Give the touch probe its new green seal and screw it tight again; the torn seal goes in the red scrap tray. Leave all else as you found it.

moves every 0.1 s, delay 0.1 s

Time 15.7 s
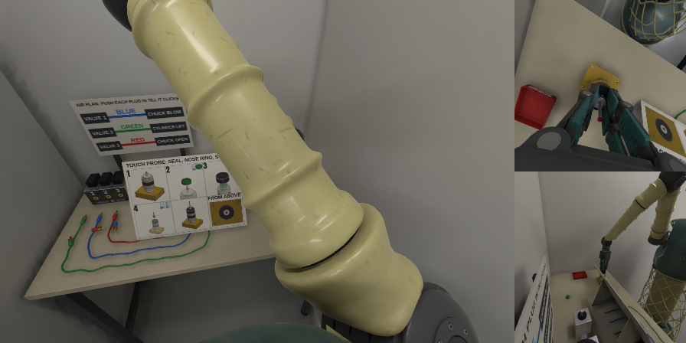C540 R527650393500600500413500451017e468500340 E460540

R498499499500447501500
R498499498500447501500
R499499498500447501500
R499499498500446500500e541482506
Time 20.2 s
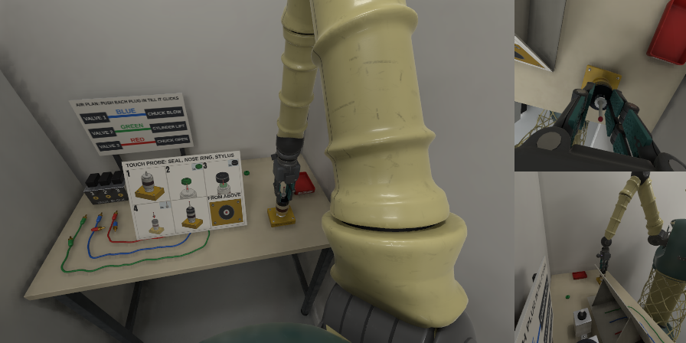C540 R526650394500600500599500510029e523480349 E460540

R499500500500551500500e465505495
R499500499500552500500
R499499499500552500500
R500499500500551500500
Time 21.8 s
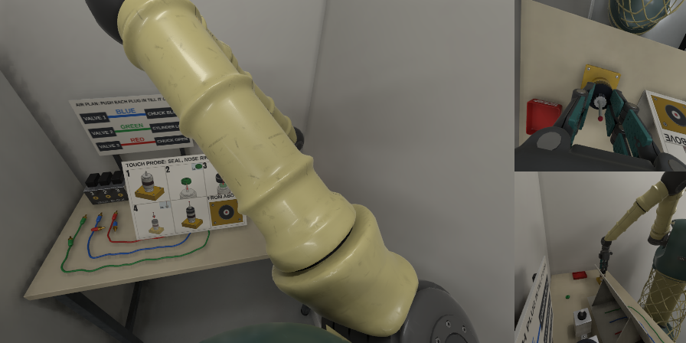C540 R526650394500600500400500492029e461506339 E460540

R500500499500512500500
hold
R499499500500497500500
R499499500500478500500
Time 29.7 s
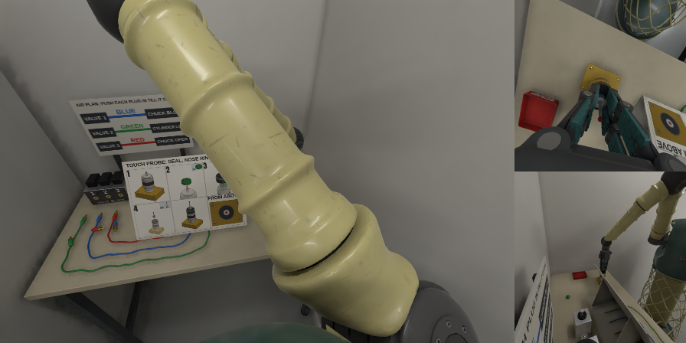C540 R526650394501600500408500461015e463505340 E460540

R499499500500446501500
R499499500500446501500e535477506
R499499500500446501500
R499499500500446501500
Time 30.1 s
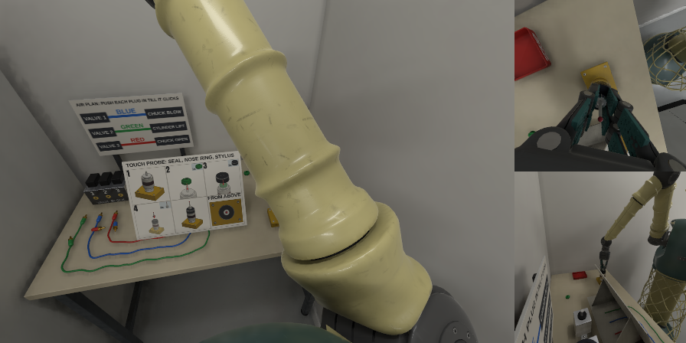C540 R526650394501600500465500406015e476495342 E460540

R499499500500447501500
R499499500500447501500e544481507
R499499500500447501500
R499499500500446501500
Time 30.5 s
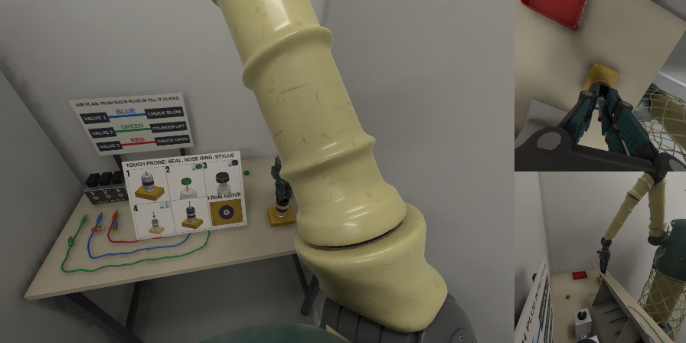C540 R526650394501600500542499409015e493487345 E460540

R499499500500446501500
R499499500500447501500
R499499500500447501500
R499499500500447501500
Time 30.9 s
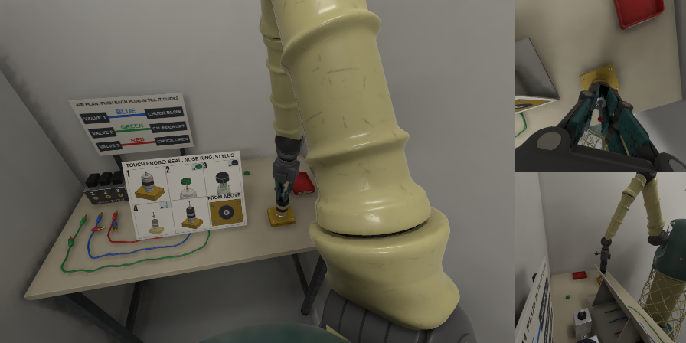C540 R526650394501600500594499467015e510482347 E460540

R499499500500447501500
R499499500500447501500e531497503
R499499500500447501500
R500499500500447501500
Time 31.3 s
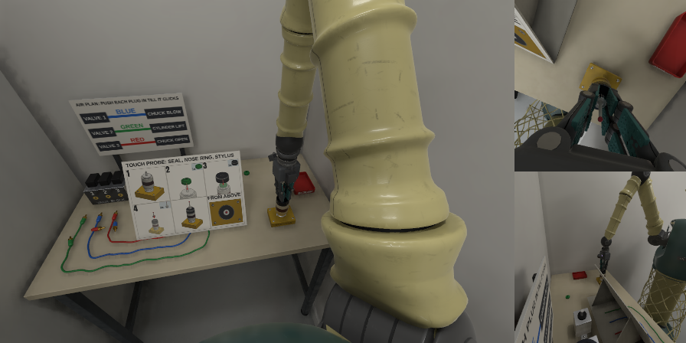C540 R526650394501600500589499545015e523480349 E460540

R500499500500448501500
R500499500500447501500
R500499500500447501500
R500499500500448501500
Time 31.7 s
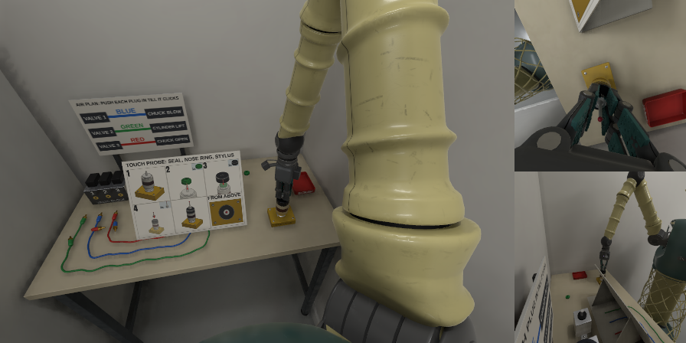C540 R527650394501600500529500596015e536480350 E460540

R500498500500452501500
R500498500500470501500
hold
R499499500500499500500
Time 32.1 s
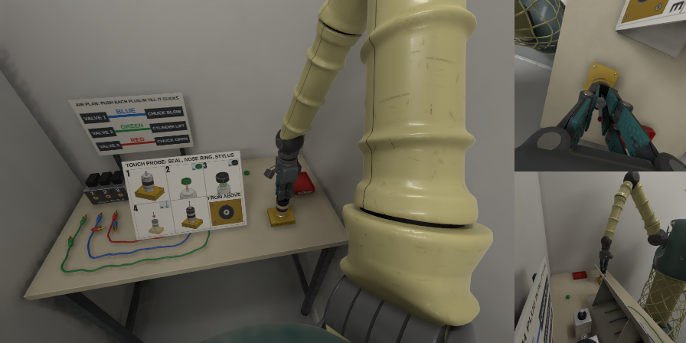C540 R526650394500600500474500596015e547481351 E460540

hold
R500499500500501500515
R500499500500502500513
R500499500500507500500
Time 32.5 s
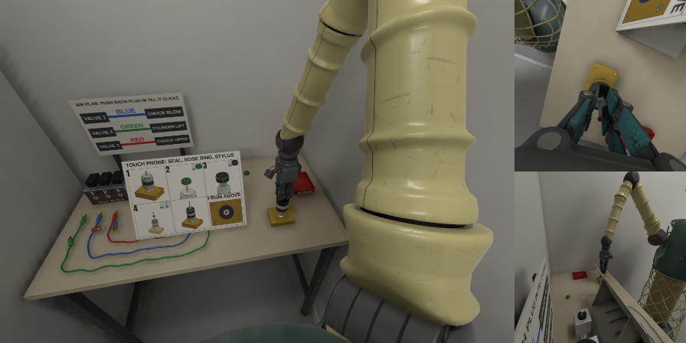C540 R526650394500600500473500596022e548481351 E460540

R499499499500524500500
R499499499500543500500
R499499499500551500500e468496497
R500500499500553500500
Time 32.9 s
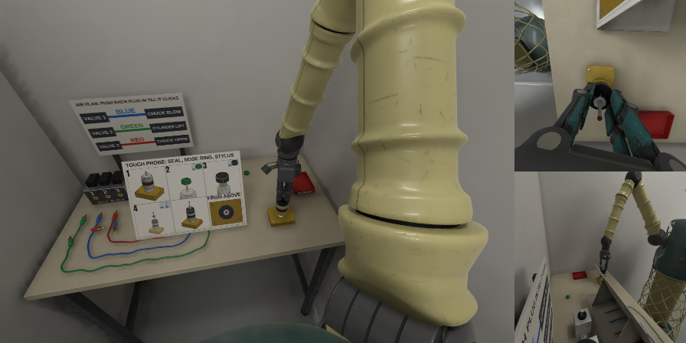C540 R526649394500600500518500598028e543480351 E460540

R500500499499553500500
R500500500499551500500
R500500500500552500500
R499500499500552500500
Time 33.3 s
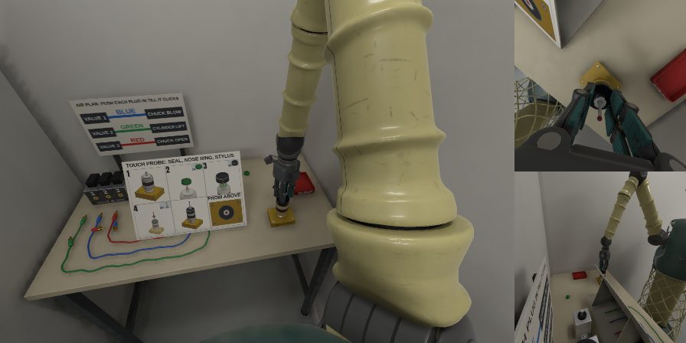C540 R526650394500600500583500556028e530480349 E460540

R499499499500551500500
R500499500499551500500
R500500500499552500500
R500500500500552500500e462507495
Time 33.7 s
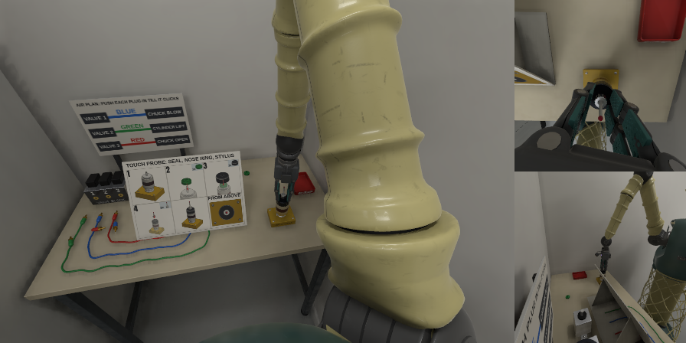C540 R526650394500600500598500481028e518480348 E460540

R500499499500552500500
R499499499500552500500
R499500500500551500500
R500500500499551500500
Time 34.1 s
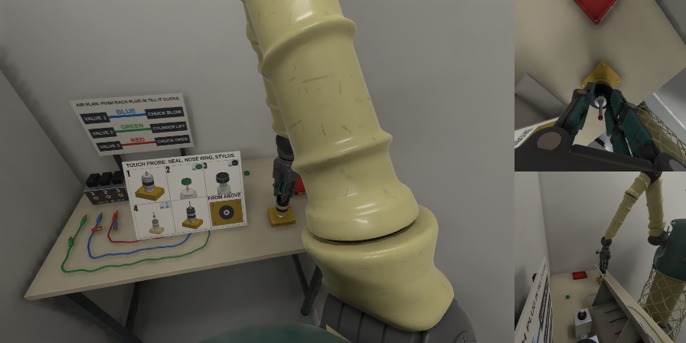C540 R526649394500600500555500417028e501484346 E460540

R500500500499552500500
R500500500500552500500
R500500499500552500500
R500500499500552500500e460523493
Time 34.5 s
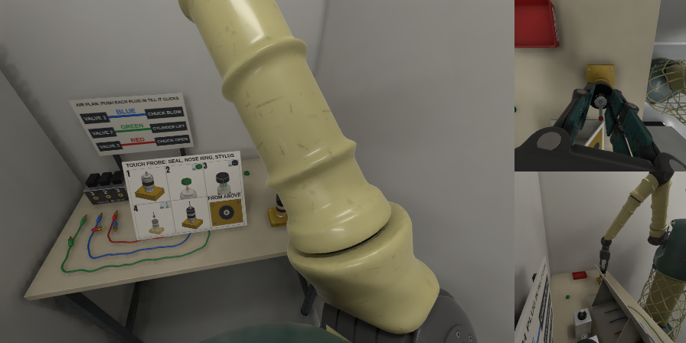C540 R526650394500600500480500402028e484491343 E460540

R500500500500552500500
R499500500499552500500
R500500499499552500500e470523494
R500500499500552500500
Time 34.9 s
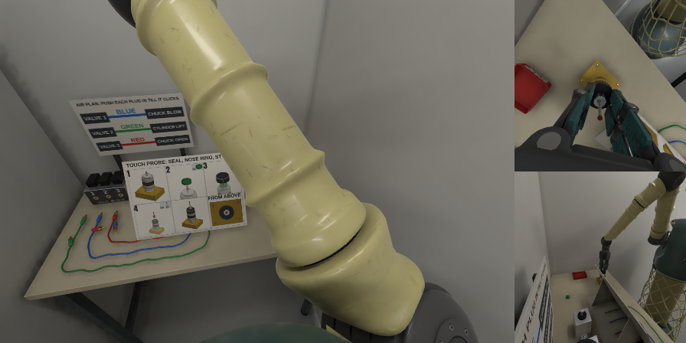C540 R526650394500600500416499445028e468500340 E460540

R500500500500552500500e476521495
R500499500500549500471
R500500500500532500500
R500500499500513500500
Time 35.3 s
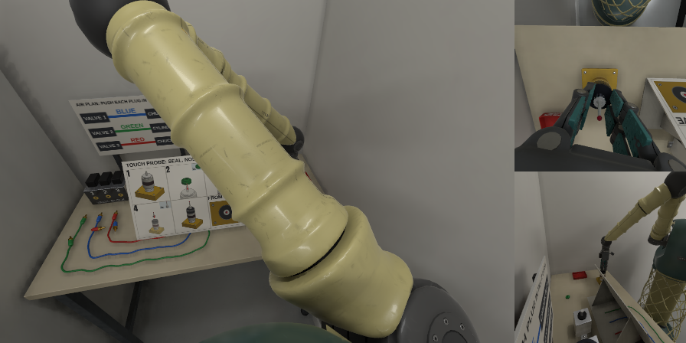C540 R526649394500600500401500515025e458509338 E460540

R500500499500503500500
R499500500500497500500
R499500500500478500500e506494502
R499500500500458500500
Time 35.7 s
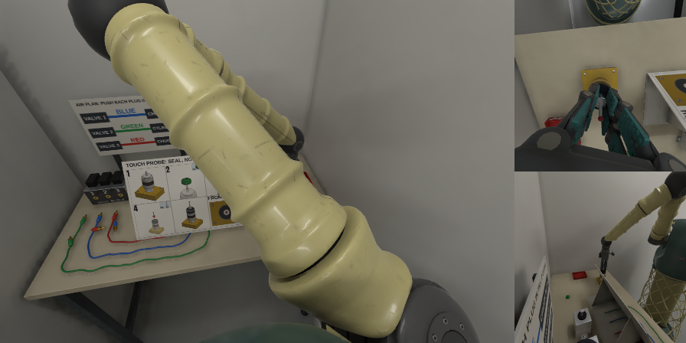C540 R527649394500600500401500515015e457510338 E460540

R499500500500448500500
R499500500500446500500e524480504
R499500500500446500500
R499500500501446500500e529478505
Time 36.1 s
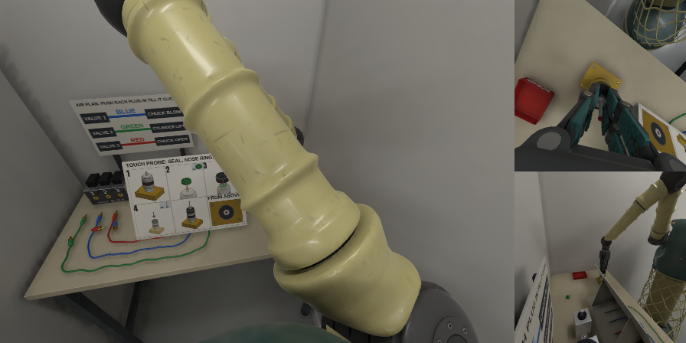C540 R526649394500600500418500443015e465503340 E460540

R499500500501446501500
R499500500500447501500
R499500500500446500500
R499500500500446501500
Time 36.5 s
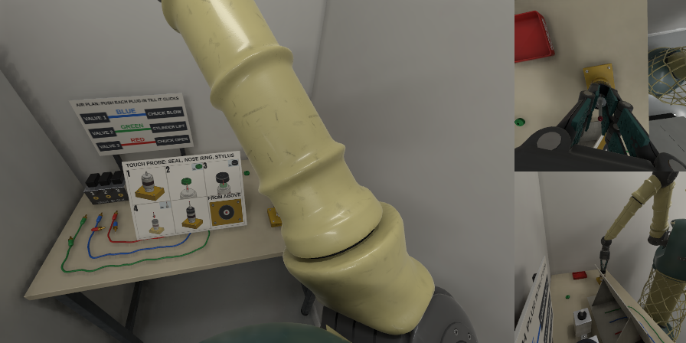C540 R526649394501600500483500401015e478494342 E460540

R499500500500446501500e544480507
R499500500500447501500
R499500500500446501500
R499500500500446501500
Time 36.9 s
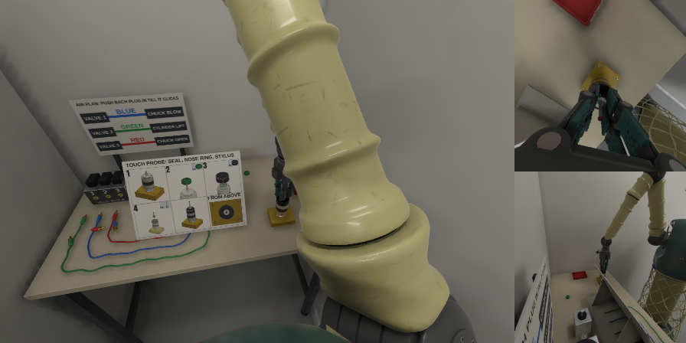C540 R527649394501600500559499419015e495486345 E460540

R500500500500447501500
R499499500500447501500
R499499500500446501500
R499499500500447501500
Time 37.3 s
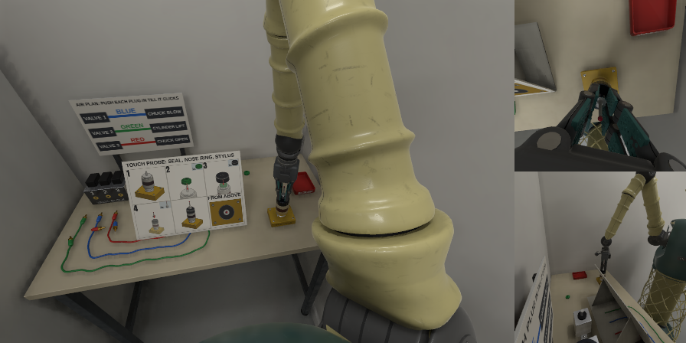C540 R526649394501600500599499486015e513481347 E460540

R499499500500447501500
R499499500500447501500
R500499500500447501500e529498504
R500499500500447501500
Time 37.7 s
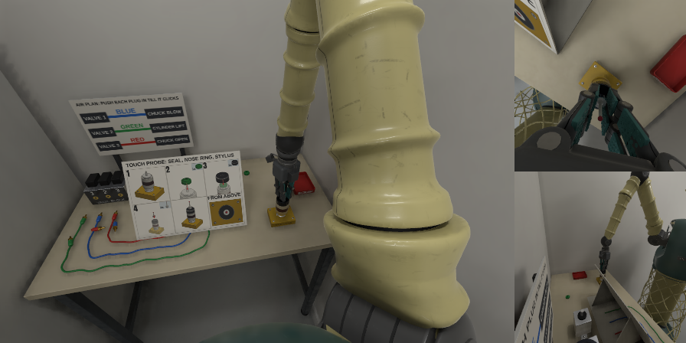C540 R526649394501600500579500562015e526479349 E460540

R499499500500448501500
R500499500500447501500
R500499500500448501500
R500499500500452501500
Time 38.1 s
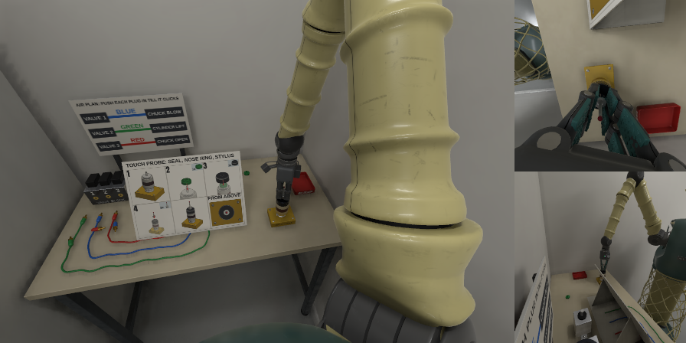C540 R526649394501600500510500599015e538480350 E460540

R500499500500470501500
hold
hold
R499499500500502500514
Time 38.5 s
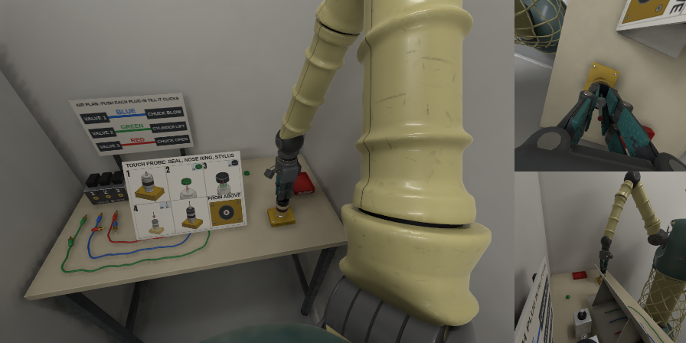C540 R526649394500600500473500596015e546480351 E460540

R500499500500506500500
R500499500500524500500
R500500499500543500500
R499500499500552500500
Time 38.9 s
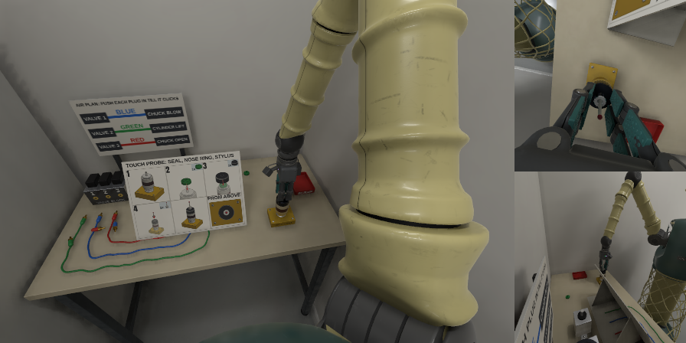C540 R526649394500600500498500600029e543480351 E460540

R499500499500553500500
R499499499500552500500
R500500499500552500500
R500500500500552500500
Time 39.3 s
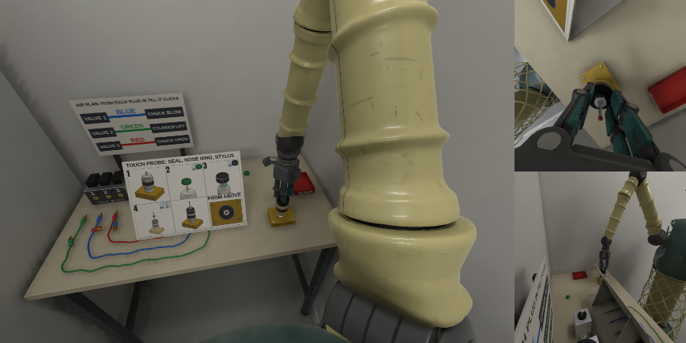C540 R526649394500600500570500572029e531479349 E460540

R499500500500552500500e470502496
R500500499499552500500
R500499499499552500500
R500499500500552500500
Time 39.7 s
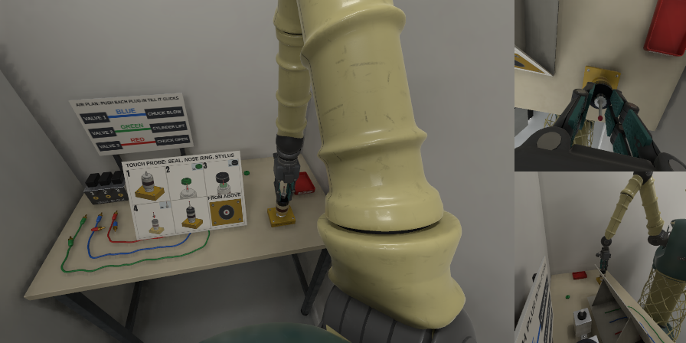C540 R527649394500600500600500500029e519480348 E460540

R500500500500552500500e464507495
R499500500500551500500
R499500500500551500500
R500500499500552500500
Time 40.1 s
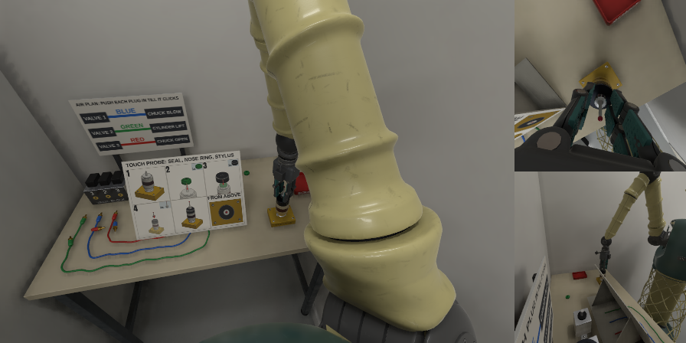C540 R526649394500600500571500429029e504483346 E460540

R500500499500552500500
R500500500500552500500
R500500500499552500500e455522494
R500499500499552500500
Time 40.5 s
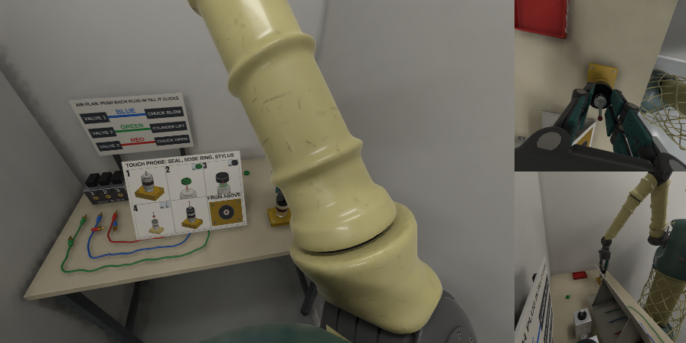C540 R526649394500600500499500400029e486489343 E460540

R499500500500552500500
R500500499500551500500e467522494
R501500499500551500500
R500500500500552500500
